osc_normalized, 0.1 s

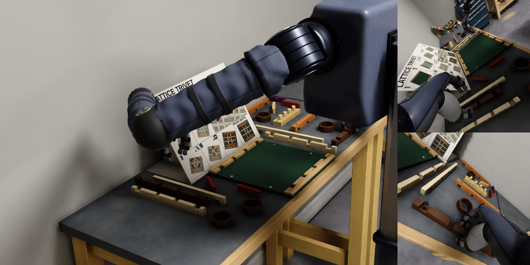R 365 -547 23, 0 0 -100, 100 8 0, 22, tips 15 27 124, 24 64 126, 6 65 125, -10 40 66, -22 39 60. L 510 180 152, 0 0 -100, -14 99 0, 43, tips 15 -17 124, 24 -76 125, 6 -76 125, -10 -40 66, -21 -39 59. Base. Camera -624 1194 866, 66 -64 -39, -72 -70 -6

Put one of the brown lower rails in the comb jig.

[0.000, 0.000, 0.000, 0.000, 0.000, 0.000, 0.71, 0.000, 0.007, 0.000, 0.000, -0.016, 0.000, 0.000, -0.009, 0.000, 0.000, 0.000, 0.000, 0.000, 0.000, 0.000, 0.000, 0.000, 0.000, 0.000, 0.000, 0.000, 0.09, 0.000, 0.000, 0.000, 0.000, 0.000, 0.000, 0.000, 0.000, 0.000, 0.000, 0.000, 0.000, 0.000, 0.000, 0.000, 0.000, 0.000, 0.000]
